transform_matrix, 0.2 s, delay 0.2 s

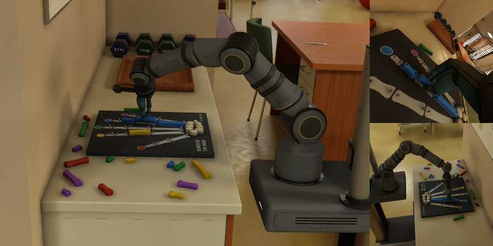R 493 -269 38, -1 -5 -100, -16 -99 6, 10, tips 12 27 105, 17 49 105, 3 50 105. Base. Camera 466 1422 658, -6 -93 -35, -100 5 4
matrix: 0.987 -0.162 -0.009 0.493 -0.162 -0.985 -0.055 -0.269 0.000 0.055 -0.998 0.038; gripper: 0.010; thumb: 0.012 0.027 0.105; index: 0.017 0.049 0.105; middle: 0.003 0.050 0.105
base: 0.000 0.000 0.000

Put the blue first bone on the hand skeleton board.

matrix: 0.987 -0.162 -0.009 0.494 -0.162 -0.985 -0.054 -0.270 0.000 0.055 -0.998 0.033; gripper: 0.000; thumb: 0.012 0.037 0.102; index: 0.017 0.044 0.103; middle: 0.004 0.046 0.104
